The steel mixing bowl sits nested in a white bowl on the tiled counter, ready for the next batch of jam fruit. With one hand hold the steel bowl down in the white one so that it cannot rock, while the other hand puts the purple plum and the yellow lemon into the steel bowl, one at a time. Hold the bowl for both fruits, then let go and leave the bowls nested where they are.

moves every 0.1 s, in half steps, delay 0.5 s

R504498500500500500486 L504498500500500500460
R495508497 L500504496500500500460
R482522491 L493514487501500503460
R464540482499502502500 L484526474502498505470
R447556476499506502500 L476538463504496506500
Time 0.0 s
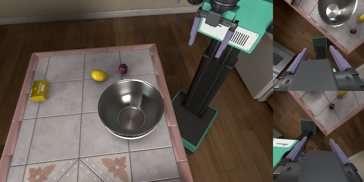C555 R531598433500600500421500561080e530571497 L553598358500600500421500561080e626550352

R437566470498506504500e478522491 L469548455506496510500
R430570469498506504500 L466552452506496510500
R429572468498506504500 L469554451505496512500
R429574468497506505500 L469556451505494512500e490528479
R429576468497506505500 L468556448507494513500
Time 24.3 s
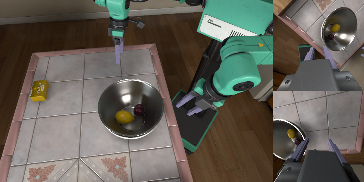C555 R482641392495599489510511599067e503604465 L540632324472595516418467547034e629572335

hold
hold
hold
hold
hold
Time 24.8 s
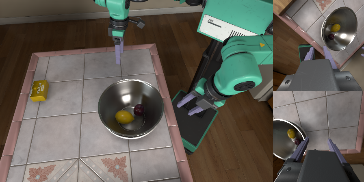C555 R482641392495599489510511599067e503604465 L540632324472595516418467547034e629572335

hold
hold
hold
hold
hold
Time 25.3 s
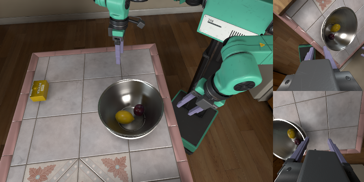C555 R482641392495599489510511599067e503604465 L540632324472595516418467547034e629572335

done
